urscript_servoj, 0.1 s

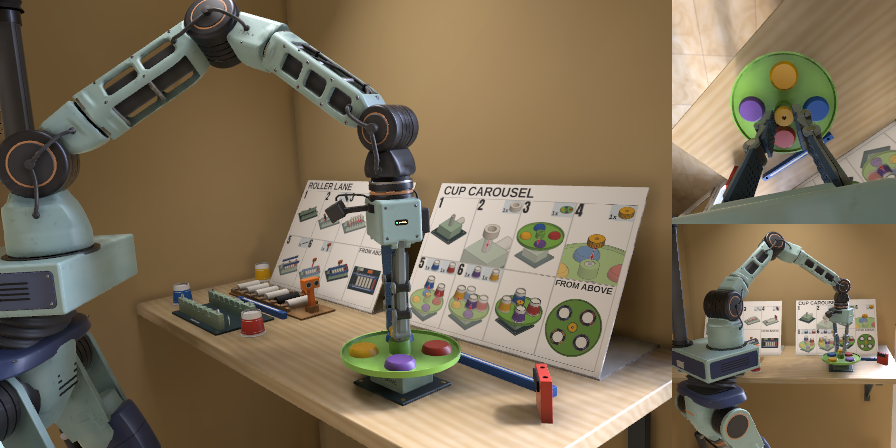R joints -17 53 -40 86 39 56 133, 590 -76 902, -1 1 -100, -23 97 1, 26. Torso joints 391. Base. Camera 576 -923 1171, -8 99 -14, 100 7 -7
servoj([-0.3036, 0.9297, -0.6897, 1.4964, 0.6726, 0.9705, 2.3268])
rq_move(207)
set_torso([0.391])
set_base([0.000, 0.000, 0.0000])

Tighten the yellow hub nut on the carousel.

servoj([-0.3295, 0.9503, -0.7352, 1.4958, 0.7114, 0.9836, 2.5223])
rq_move(186)
set_base([0.000, 0.000, -0.0002])
